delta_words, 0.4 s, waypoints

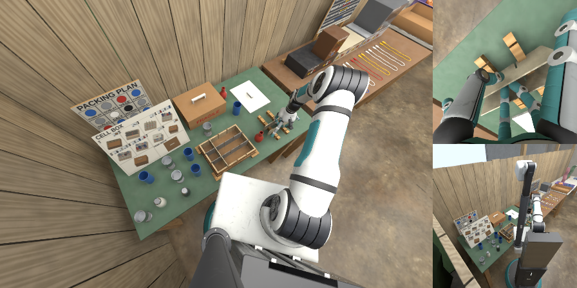R 416 896 563, 0 100 0, -54 0 84, 15, tips 0 -15 146, 113 -37 129, 10 13 146, -10 13 146, -111 -36 131. Base. Camera 965, 0 90 43, 100 0 0

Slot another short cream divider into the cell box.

R right 0 close 8t500506497i498501502m496496497r503496498l501500501
